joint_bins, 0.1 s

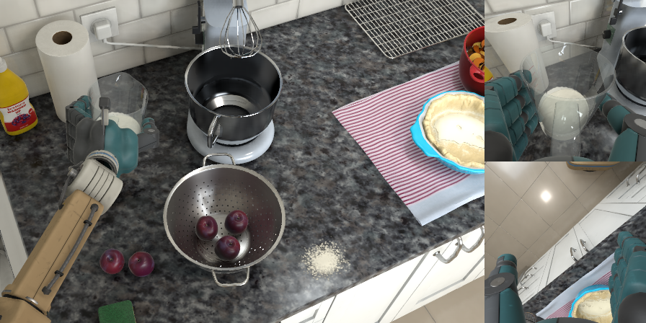R joints 56 16 61 18 -116 -81, 662 -241 198, 0 0 -100, 0 100 0, 156, tips 0 -96 181, 43 93 184, 14 93 184, -14 93 184, -43 93 184. L joints 0 56 90 23 -34 126, 607 642 165, 83 30 -47, 32 -95 -3, 101, tips 0 64 180, 43 -63 184, 14 -63 184, -14 -63 184, -43 -63 184. Torso joints 674. Camera -59 210 1136, 56 13 -81, 32 -95 7

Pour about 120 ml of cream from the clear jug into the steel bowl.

128 128 128 128 128 128 255 128 128 128 128 128 128 128 128 128 128 128 128 128 128 128 126 135 129 152 132 107 141 128 128 128 128 128 128 128 128 128 128 128 128 128 128 128 128
